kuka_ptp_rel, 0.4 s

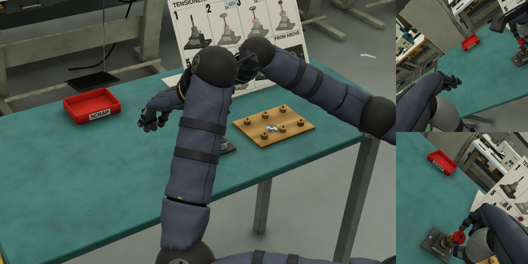R joints 80 -3 -47 58 26 -95 45, 700 0 113, -1 0 -100, 99 -12 -1, 16, tips 16 25 125, 15 69 126, 7 43 74, -10 40 66, -21 39 59. L joints 81 37 -34 100 55 -115 37, 562 241 228, 0 0 -100, -100 0 0, 96, tips 15 12 123, 21 -106 124, 4 -106 125, -13 -107 122, -28 -104 102. Torso joints 549. Base. Camera -95 804 852, 60 -56 -58, -67 -74 3

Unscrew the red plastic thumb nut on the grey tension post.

R: PTP_REL {A1 0.02, A2 -0.05, A3 0.00, A4 -0.16, A5 -0.01, A6 0.10, A7 -0.03}
R: GRIP(0.0)
R: SET_thumb({thumb_x -0.9, thumb_y 7.4, thumb_z -0.8})
R: SET_index({index_x 0.0, index_y -7.0, index_z -0.7})
L: PTP_REL {A1 0.01, A2 -0.03, A3 -0.04, A4 -0.05, A5 -0.03, A6 0.02, A7 -0.01}
